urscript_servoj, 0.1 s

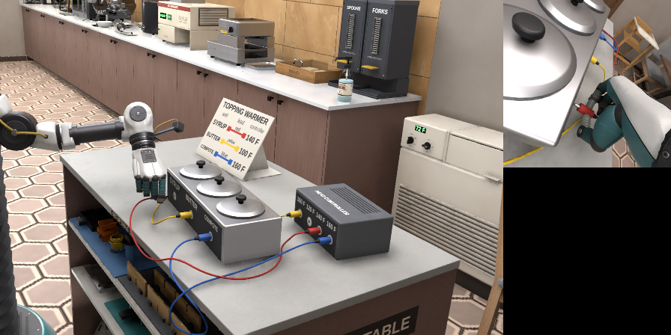R joints 34 12 63 -26 -89 81, 537 -441 29, 3 0 -100, 4 -100 0, 3, tips 18 34 106, 18 58 108, 6 45 63, -10 43 56, -22 42 51. Torso joints 387. Base. Camera 270 -1777 600, 34 88 -33, 94 -35 5
servoj([0.5954, 0.2118, 1.0930, -0.4603, -1.5474, 1.4157])
rq_move(247)
set_thumb([0.018, 0.034, 0.106])
set_index([0.018, 0.058, 0.108])
set_middle([0.006, 0.045, 0.063])
set_ring([-0.010, 0.043, 0.056])
set_little([-0.022, 0.042, 0.051])
set_torso([0.387])
set_base([0.000, 0.000, 0.0000])

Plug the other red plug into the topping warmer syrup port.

servoj([0.6040, 0.2113, 1.0768, -0.4592, -1.5411, 1.4117])
rq_move(254)
set_thumb([0.019, 0.037, 0.103])
set_index([0.019, 0.052, 0.105])
set_little([-0.021, 0.042, 0.051])
